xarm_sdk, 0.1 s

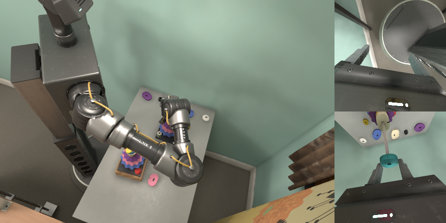R 456 -142 1060, 40 51 -76, -79 61 0, 44. L 44 164 578, 30 -22 -93, -86 -48 -16, 110. Base. Camera 133 -687 1967, 25 48 -84, 94 -33 9
right.set_servo_cartesian([456.2, -141.7, 1060.2, -179.8, 40.8, -127.7])
right.set_gripper_position(342)
left.set_servo_cartesian([43.8, 164.3, 578.1, -170.0, -19.1, -64.4])
left.set_gripper_position(850)
base.move(0.0, 0.0, 0.0)

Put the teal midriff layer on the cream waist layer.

right.set_servo_cartesian([456.2, -141.8, 1054.1, -179.9, 40.8, -127.8])
right.set_gripper_position(324)
